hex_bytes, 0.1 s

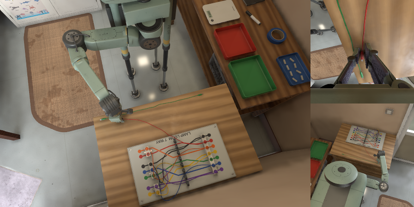R -196 1020 257, 0 100 0, 3 0 -100, 14. Base. Camera 1038, 0 95 32, 100 0 0

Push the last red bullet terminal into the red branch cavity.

800800800800800800FFF800800800
